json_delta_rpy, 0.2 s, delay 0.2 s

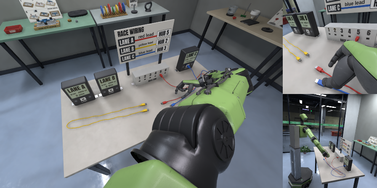R 171 -596 87, 15 66 -73, 97 -22 0, 20, tips 15 23 124, 15 71 125, 7 44 74, -10 41 66. Base. Head -54 52. Camera 95 -61 697, 36 -50 -78, -81 -58 0

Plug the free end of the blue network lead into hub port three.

{"arm": {"position": {"x": -3.1, "y": -4.8, "z": -2.8}, "rotation": {"roll": 0.0, "pitch": 0.0, "yaw": -1.9}}}
